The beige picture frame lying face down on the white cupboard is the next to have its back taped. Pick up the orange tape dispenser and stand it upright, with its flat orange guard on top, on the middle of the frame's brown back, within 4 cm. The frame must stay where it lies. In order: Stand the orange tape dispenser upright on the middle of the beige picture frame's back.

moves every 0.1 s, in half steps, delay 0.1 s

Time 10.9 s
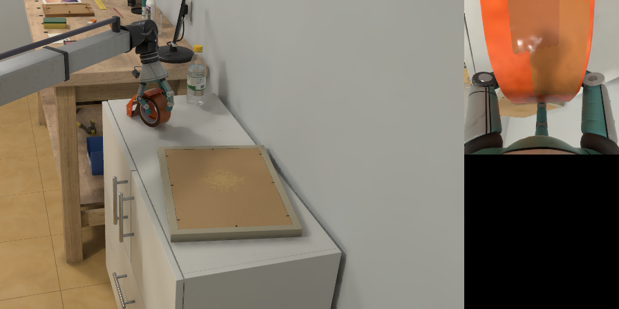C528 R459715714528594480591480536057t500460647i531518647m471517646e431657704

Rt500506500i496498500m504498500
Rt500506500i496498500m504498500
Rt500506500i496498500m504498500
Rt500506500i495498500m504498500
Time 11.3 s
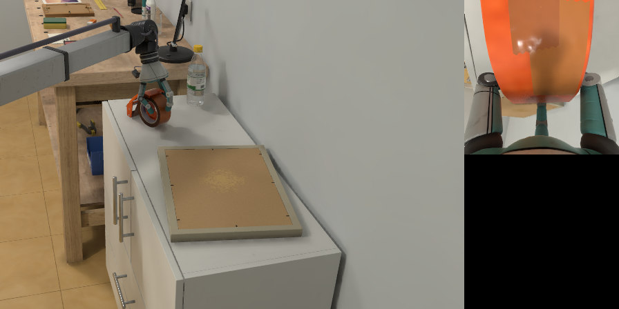C528 R459715714528594480591480536046t500467647i527515647m475514646e431657704

Rt500506500i495498500m504498500
Rt500506500i495498500m504498500
Rt500506500i495497500m504497500
Rt500506500i495497500m499500500
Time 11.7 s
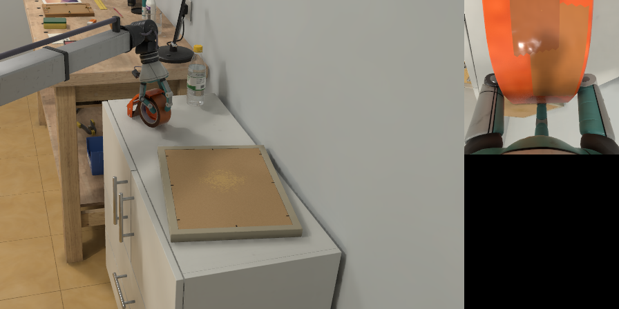C528 R459715714528594480591480536036t500474647i524513647m478513647e431657704

Rt500503500i494497500
Rt500499499i493497499
Rt500506497i491495496m510495496
Rt500515494i483490491m520489491
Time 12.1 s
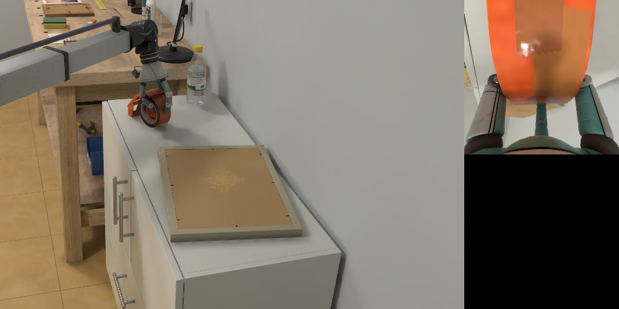C528 R459715714528594480591480536032t500477647i520511648m477513647e431657704

Rt500519493i479489488m524487488
Rt500515493i479490488m523487488
Rm523486487
R500496500t500514494i479491489m523485487
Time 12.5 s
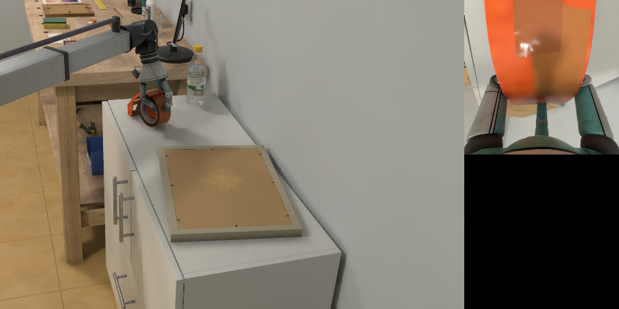C528 R459715714528594480591480536025t500482645i518509646m480512646e431657704

R500482500t500514493i479491488m524485486e500484500
R500464498t500515493i478491488m524484486e500466500
R500448498m525484485e498454500
R500438498t500517492i475490486m527482483e494450503
